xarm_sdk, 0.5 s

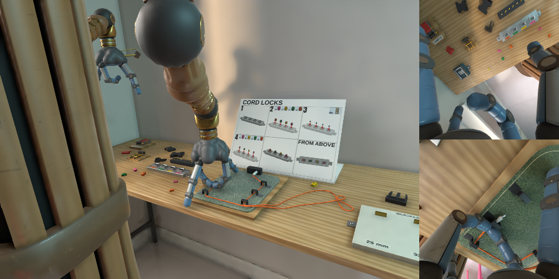R 439 -121 15, 2 -1 -100, -31 -95 0, 0, tips 0 -8 163, 138 0 164, 0 8 163, -132 0 168. L 578 342 344, 0 0 -100, 0 -100 0, 195, tips 0 110 179, 144 0 159, 0 -110 179, 26 0 114. Base. Camera -325 -431 419, 89 36 -27, 36 -93 -8
right.set_servo_cartesian([439.2, -120.7, 15.0, 179.8, -1.2, -17.8])
right.set_gripper_position(0)
right.move_thumb(0.0, -8.2, 163.0)
right.move_index(138.2, 0.1, 164.4)
right.move_middle(0.1, 7.8, 163.3)
right.move_ring(-132.5, 0.1, 168.0)
left.set_servo_cartesian([577.6, 341.5, 343.6, 179.9, 0.1, 0.0])
left.set_gripper_position(850)
left.move_thumb(0.0, 110.0, 178.8)
left.move_index(144.4, 0.0, 159.1)
left.move_middle(0.0, -109.9, 178.8)
left.move_ring(26.0, 0.0, 113.9)
base.move(0.0, 0.0, 0.0)

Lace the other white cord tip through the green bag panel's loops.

right.set_servo_cartesian([441.4, -121.6, 15.4, 179.8, -1.1, -17.6])
right.set_gripper_position(2)
right.move_thumb(0.0, -6.5, 161.2)
right.move_index(138.7, 0.1, 164.0)
right.move_middle(0.1, 5.8, 161.3)
right.move_ring(-133.5, 0.1, 167.0)
left.set_servo_cartesian([577.7, 341.6, 343.5, 179.9, 0.1, 0.0])
left.move_thumb(0.0, 109.8, 178.8)
left.move_index(146.4, 0.0, 157.6)
left.move_ring(26.1, 0.0, 113.6)
base.move(0.0, 0.1, 0.0)
